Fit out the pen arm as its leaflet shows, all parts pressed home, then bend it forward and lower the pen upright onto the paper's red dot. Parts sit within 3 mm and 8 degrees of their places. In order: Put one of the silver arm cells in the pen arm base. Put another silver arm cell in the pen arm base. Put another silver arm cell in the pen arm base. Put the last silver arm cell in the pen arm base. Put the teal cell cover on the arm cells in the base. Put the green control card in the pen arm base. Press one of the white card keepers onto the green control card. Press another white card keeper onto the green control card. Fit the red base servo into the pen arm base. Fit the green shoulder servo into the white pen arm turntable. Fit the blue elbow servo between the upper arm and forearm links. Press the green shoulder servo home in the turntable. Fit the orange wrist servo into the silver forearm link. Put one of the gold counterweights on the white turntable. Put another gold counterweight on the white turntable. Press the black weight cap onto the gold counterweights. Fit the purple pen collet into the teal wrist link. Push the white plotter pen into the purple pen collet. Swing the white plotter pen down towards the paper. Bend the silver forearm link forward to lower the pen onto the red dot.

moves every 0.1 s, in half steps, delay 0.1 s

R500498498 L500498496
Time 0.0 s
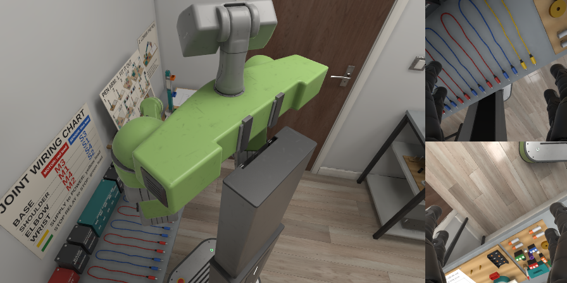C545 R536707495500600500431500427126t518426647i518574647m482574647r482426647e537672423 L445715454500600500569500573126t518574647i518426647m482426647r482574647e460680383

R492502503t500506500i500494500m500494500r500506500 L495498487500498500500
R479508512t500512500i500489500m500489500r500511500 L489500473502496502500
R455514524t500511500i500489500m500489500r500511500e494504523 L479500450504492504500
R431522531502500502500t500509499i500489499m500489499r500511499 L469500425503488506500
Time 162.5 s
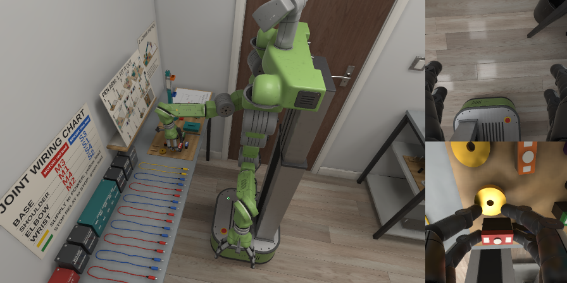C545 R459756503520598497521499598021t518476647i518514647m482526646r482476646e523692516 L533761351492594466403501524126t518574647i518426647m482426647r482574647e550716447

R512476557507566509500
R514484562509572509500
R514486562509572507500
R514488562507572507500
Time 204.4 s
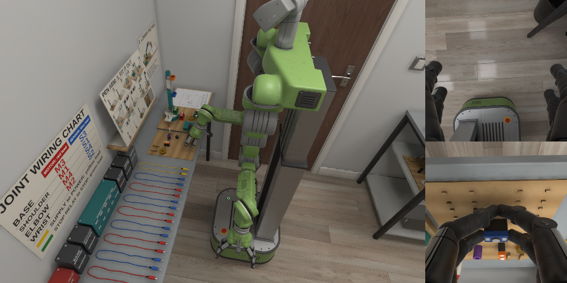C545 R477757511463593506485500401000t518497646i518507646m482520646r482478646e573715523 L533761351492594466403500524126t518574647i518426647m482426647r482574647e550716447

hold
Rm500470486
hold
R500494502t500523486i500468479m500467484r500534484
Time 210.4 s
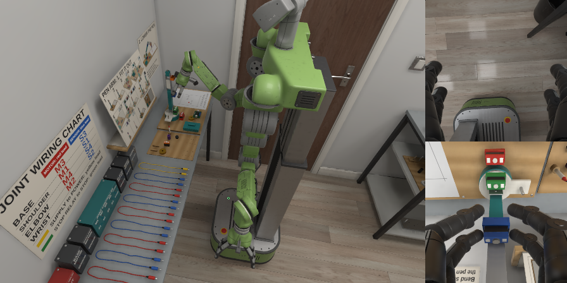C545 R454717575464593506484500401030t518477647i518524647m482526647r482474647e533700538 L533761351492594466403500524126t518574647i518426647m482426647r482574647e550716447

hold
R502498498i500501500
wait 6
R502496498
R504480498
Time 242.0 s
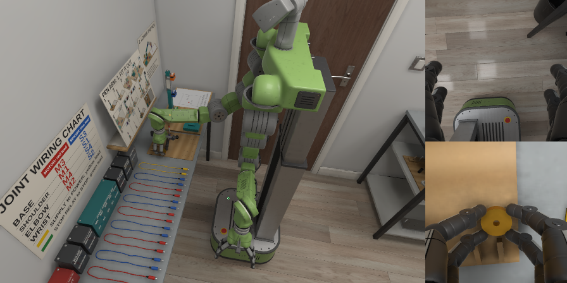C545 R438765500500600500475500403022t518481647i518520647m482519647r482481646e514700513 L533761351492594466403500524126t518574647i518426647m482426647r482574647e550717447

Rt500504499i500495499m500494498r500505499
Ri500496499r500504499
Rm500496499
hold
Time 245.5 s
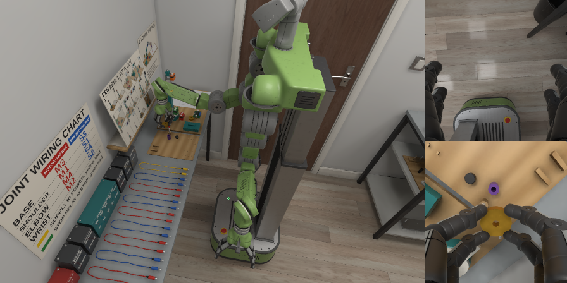C545 R439742536500600499414500449019t519482646i518518645m482517646r482483645e514696527 L533761351492594466403500524126t518574647i518426647m482426647r482574647e550717447

R500490600500552500500
R501496593500548500500
R502508564500532500500
R503520534502518500500
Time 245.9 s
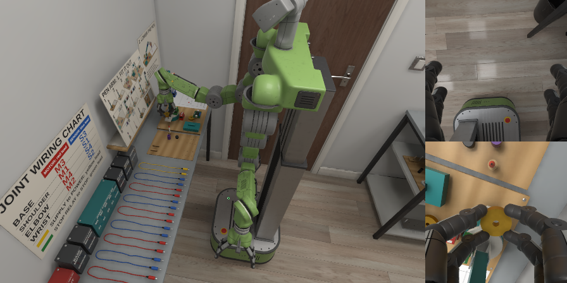C545 R439741557500600498401500484019t519482646i518518645m482517646r482483645e512694536 L533761351492594466403500524126t518574647i518426647m482426647r482574647e550717447

R503516512
R502504502
hold
hold
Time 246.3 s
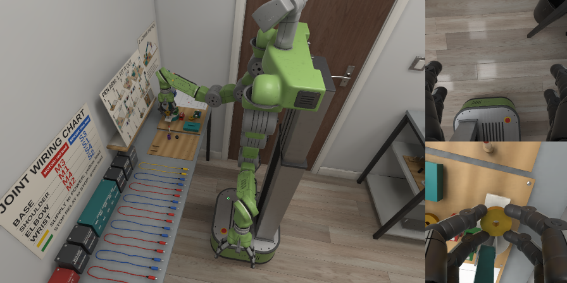C545 R440744562500600498400500492019t519482646i518518645m482517646r482483645e511695538 L533761351492594466403500524126t518574647i518426647m482426647r482574647e550717447

hold
hold
R502500500
R502504498
R502508498
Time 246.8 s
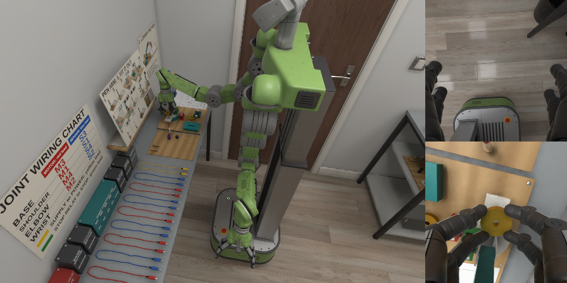C545 R440744562500600499400500492019t519482646i518518645m482517646r482483645e512695538 L533761351492594466403501524126t518574647i518426647m482426647r482574647e550717447

R502510498502500500500
R500508500
R502508500
R502508498
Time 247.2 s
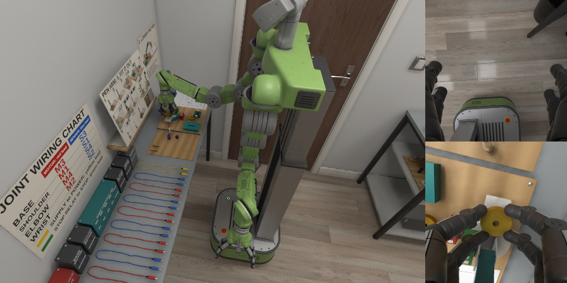C545 R440746562500600500400500492019t519482646i518518645m482517646r482483645e512696538 L533761351492594466403500524126t518574647i518426647m482426647r482574647e550717447

R502510500
R500510500
R502510500
R502510498
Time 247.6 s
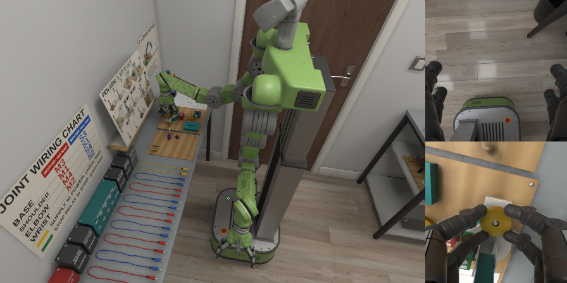C545 R440749562500600500400500492019t519482646i518517645m482516645r482483645e512697538 L533761351492594466403500524126t518574647i518426647m482426647r482574647e550717447

R502510500
R502508500
R502508500i501493498m501494498r501507498
R502510498
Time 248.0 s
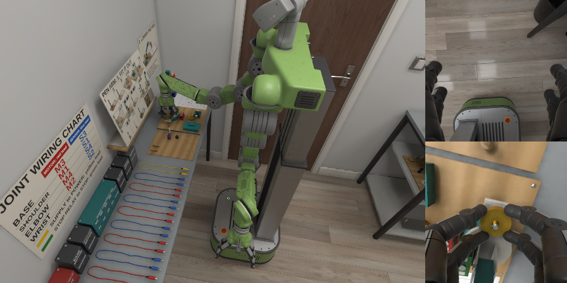C545 R440751562500600500400500492019t519482646i518517645m482516645r482483645e512697537 L533761351492594466403500524126t518574647i518426647m482426647r482574647e550717447

R502510500
R502506500
hold
Ri501493498m501494498r501507498
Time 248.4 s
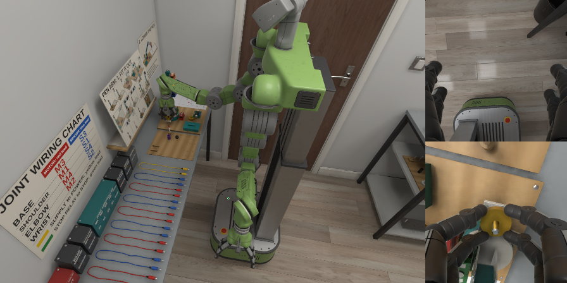C545 R440753561500600500400500492019t519482646i518517645m482516645r482483645e512698537 L533761351492594466403500524126t518574647i518426647m482426647r482574647e550717447

Ri501493498m501494498r501507498
Rt499505498i501493498m501494498r501507498
R502500500t500503499i501497499m501497499r501504499
Rt501500500i500499500m500499500r500500501
Rt500499500i500501500m500501500r500499500
Rt500498500i500502500m500502500r500498500
Rt499498500i500502500m500502500r500497500
Rt500497500i500503500m500503500r500497500
Rt500497500i500504500m500503500r500496500
Rr500495500
Ri500503500
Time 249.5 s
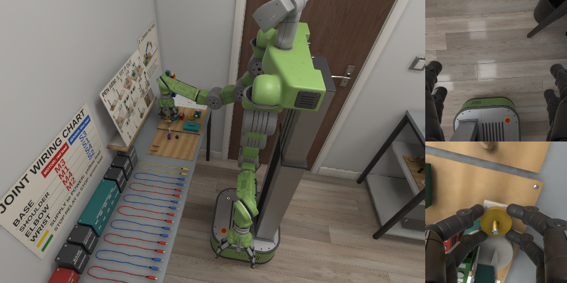C545 R440753562500600500400500492025t519479646i518521646m482520646r482481645e512698537 L533761351492594466403500524126t518574647i518426647m482426647r482574647e550717447

hold
R500490498i500502500
R499474494
R501456486500492500500t500497501i500503501m500504501r500497501
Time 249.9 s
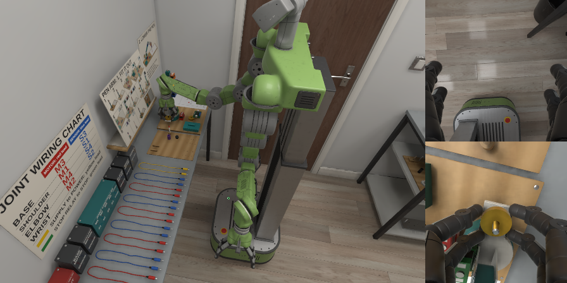C545 R440753561500600500400500492030t519477646i518524645m482522646r482477645e512698537 L533761351492594466403501524126t518574647i518426647m482426647r482574647e550717447

R509446475500478500500
R525452474500460500500t500497501m500504501
R548474483500438500500m500503500
R565498494500424500500t499499500r500499500
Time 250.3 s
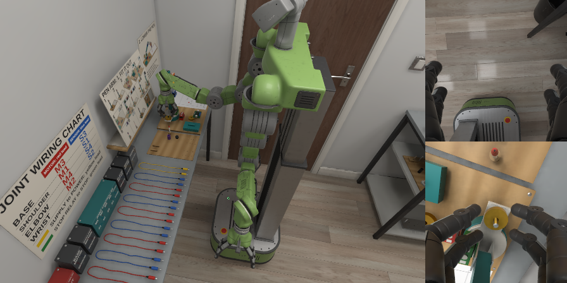C545 R441743557499600500403499477035t519475647i518526646m482525647r482474646e514697536 L533761351492594466403501524126t518574647i518426647m482426647r482574647e550717447

R570508503500420498500e559506492 Le500498500
R565510510500420498500t500499500
R561512516500420498500
R556516524500420498500i500501500
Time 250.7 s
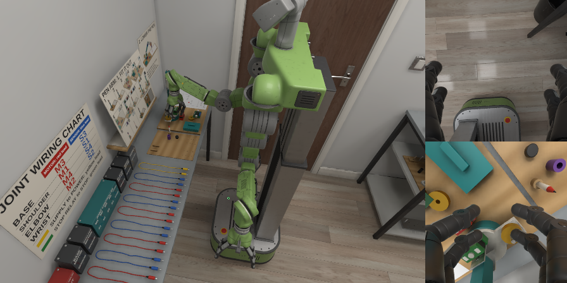C545 R454744557499600500430499429037t518474647i518526646m482527647r482473646e526699533 L533761351492594466403501524126t518574647i518426647m482426647r482574647e550717447

R549516529500420498500
R545518535500420500500
R542518540500420500500
R540518542502422500500
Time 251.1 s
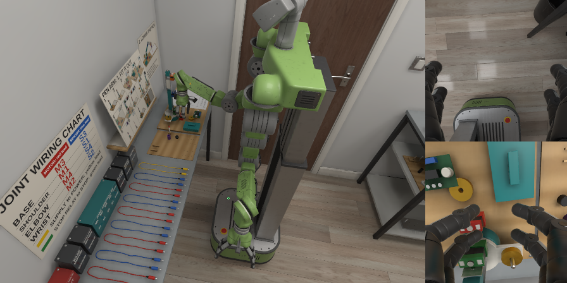C545 R465747563500600500480500402038t519473647i518527646m482527647r482473646e534700533 L533761351492594466403501524126t518574647i518426647m482426647r482574647e550717447

R536518544502422500500
R530516539502432500500
R525514531502448498500
R516510518502468498500
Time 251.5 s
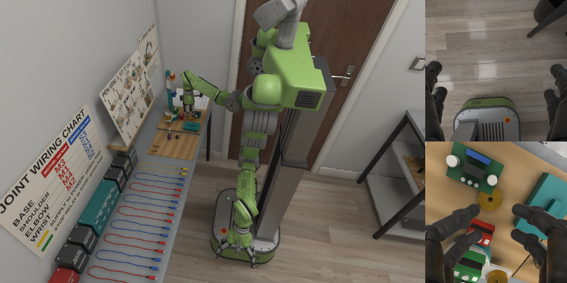C545 R472751571500600500529500404038t519473647i518527646m482527647r482473646e539699534 L533761351492594466403500524126t518574647i518426647m482426647r482574647e550717447

R507504507500486500500
hold
hold
hold
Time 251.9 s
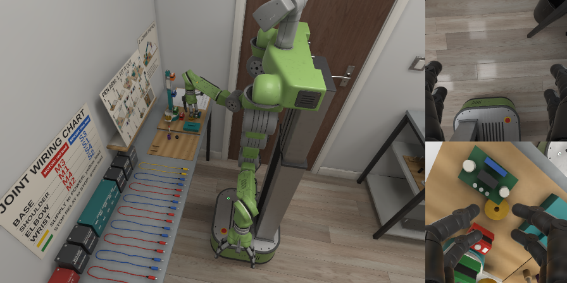C545 R474753574500600500547500412038t519473647i518527646m482527647r482473646e540699534 L533761351492594466403500524126t518574647i518426647m482426647r482574647e550717447

hold
hold
R502498498
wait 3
R502514498
R502528498
R500534500
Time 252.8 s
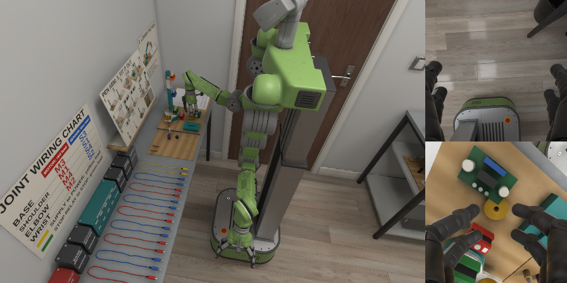C545 R474754574500600500547500412038t519473647i518527646m482527647r482473646e540700534 L533761351492594466403500524126t518574647i518426647m482426647r482574647e550717447

R500532500
R502530498
R502524498t500503500i500498500m500497500r500502500
R500514500t500509500i500492500m500492500r500508500
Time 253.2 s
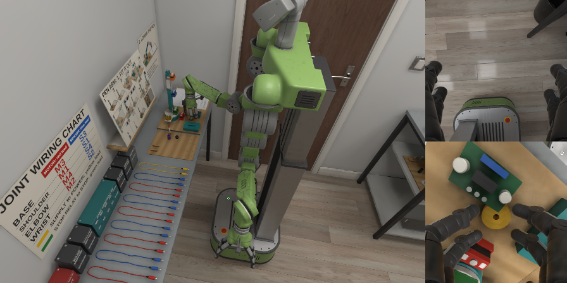C545 R474761574500600500547500412038t519473647i518527646m482527647r482473646e540702534 L533761351492594466403500524126t518574647i518426647m482426647r482574647e550717447

Rt500511500i500489500m500488500r500511500
R500498498t500502500i500498500m500497500r500502500
R500498498t500503498i500495498m500495498r500504498
Rt500505497i500492497m500494497r500506497
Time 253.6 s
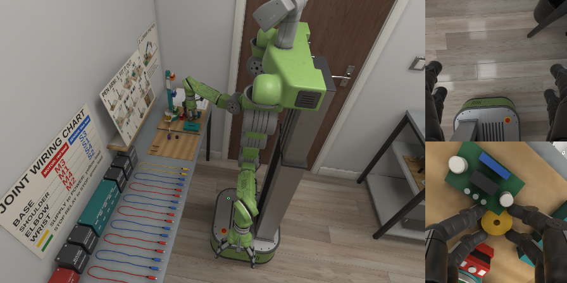C545 R474763574500600500547500412024t519481647i518521647m482519647r482481646e540703534 L533761351492594466403500524126t518574647i518426647m482426647r482574647e550717447

Rt500504498i500494498m500495498r500505498
R500500500t500505499i500495499m500495499r500504499
R500502500m500496499
hold
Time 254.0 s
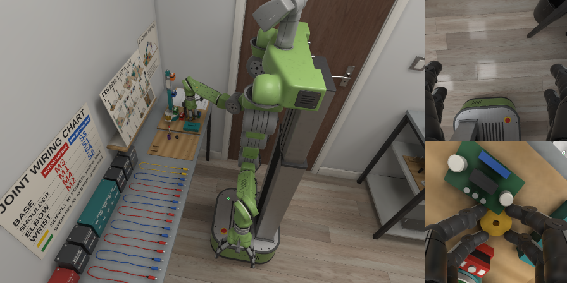C545 R474763574500600500547500412021t519482646i518519646m482517645r482482645e540703534 L533761351492594466403501524126t518574647i518426647m482426647r482574647e550717447

Ri500495499m500495499r500504499
Rt499504499i500493498m500494498r500506499
Rt499505498i500492498m500493498r500507498
hold
R500500500500510500500
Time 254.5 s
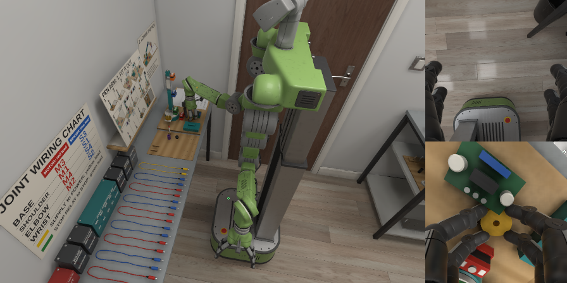C545 R474763574500600500547500412020t519483646i518518646m482517645r482483645e540703534 L533761351492594466403500524126t518574647i518426647m482426647r482574647e550717447

R498500502500520500500
R495500506500524500500t500504499i500494499m500495499r500505499
R493500505500526500500i500495499m500496499r500504499
R495502506500528500500t500503499r500503499
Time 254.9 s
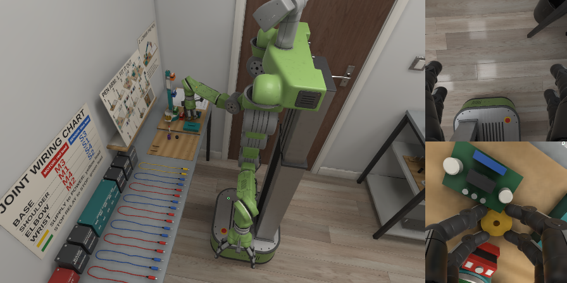C545 R473763574500600500535500406020t519483646i518519646m482517646r482483645e539703535 L533761351492594466403500524126t518574647i518426647m482426647r482574647e550717447

R493502505500528500500
R493500505500526500500t500504499i500493498m500494498r500505499
R495502506500526500500t500505499i500492497m500493498r500506498
R495502506500526500500r500507498
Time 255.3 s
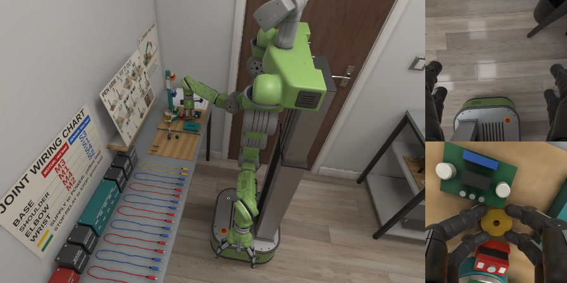C545 R472763575500600500518500402020t519482646i518519646m482517646r482483645e537703536 L533761351492594466403500524126t518574647i518426647m482426647r482574647e550717447

R495500506500524500500t499504499i500493498m500494499r500505499
R498500504500516500500m500493498r500506498
Rm500494498r500505498
Rm500493498r500506498
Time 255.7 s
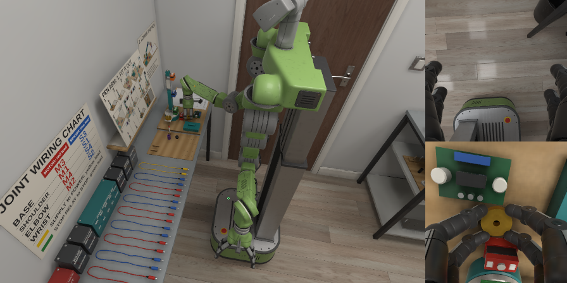C545 R470763576500600500501500400019t519483646i518518646m482517646r482484645e536703537 L533761351492594466403500524126t518574647i518426647m482426647r482574647e550717447

Rt500505498i500492497
hold
R502496500
R502490500
R500484500t499503499i500494498m500495498r500505498
R500482498t499502499i500496499m500497499r500504499
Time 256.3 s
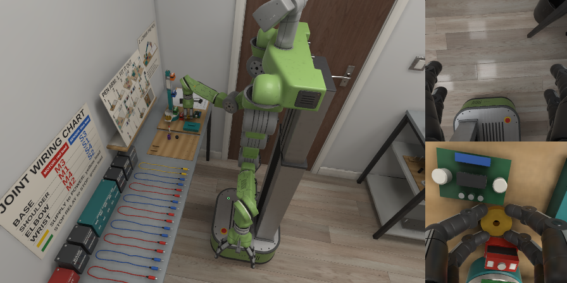C545 R471762576500600500501500400019t519483646i518518646m482517646r482483645e536703537 L533761351492594466403501524126t518574647i518426647m482426647r482574647e550717447

hold
R502494500t500503499i500495499m500496499
Rt500504499i500494498m500495498r500506498
Rt500505498i500493497m500493497r500507497
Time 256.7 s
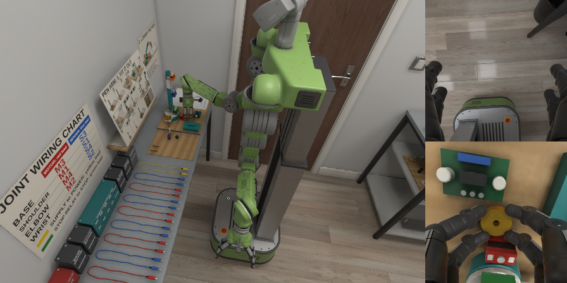C545 R470760576500600500501500400020t519482646i518518646m482517646r482483645e536703537 L533761351492594466403501524126t518574647i518426647m482426647r482574647e550717447

R502496496i500492497r500508497
R501486488500508500500
R502476476500518500500m500494498
R502468454502534500500
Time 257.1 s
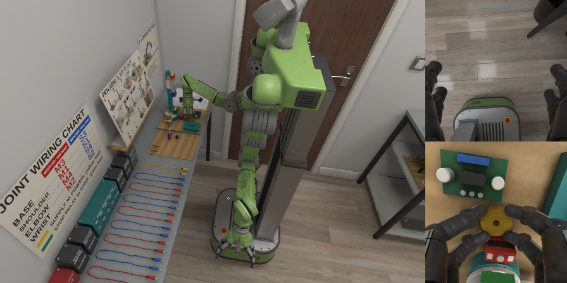C545 R470760576500600500501500400019t519483646i518518645m482517645r482483645e536702536 L533761351492594466403501524126t518574647i518426647m482426647r482574647e550717447

R502462438502546500500
R501460430500552500500
R499460432500554500500
R492464439498556500500
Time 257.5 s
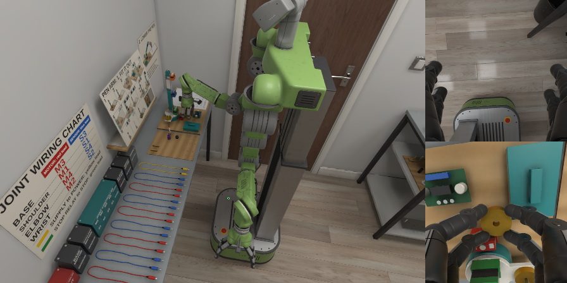C545 R470752564500600501470501405019t519483646i518518645m482517645r482483645e539703532 L533761351492594466403501524126t518574647i518426647m482426647r482574647e550717447

R483466452498556500500
R471472467500556500500e474488497
R462476480500554500500e466486503
R452480495498554502500
